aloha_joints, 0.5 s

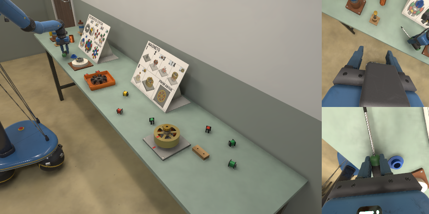R joints -23 33 47 0 -80 154, 573 -11 39, 0 0 -100, 75 -66 0, 27. L joints 6 -10 136 3 -95 -4, 448 241 242, 52 0 -86, 0 -100 0, 68. Torso joints 795. Base. Camera -401 -1775 836, 64 50 -59, 62 -78 1
[0.099, -0.166, 2.372, 0.050, -1.664, -0.077, 0.72, -0.393, 0.576, 0.819, 0.000, -1.399, 2.688, 0.29, 0.795, 0.000, 0.000, 0.000]

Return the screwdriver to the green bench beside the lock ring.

[0.100, -0.166, 2.371, 0.051, -1.663, -0.078, 0.72, -0.392, 0.586, 0.764, 0.001, -1.350, 2.688, 0.00, 0.795, 0.000, 0.000, 0.000]
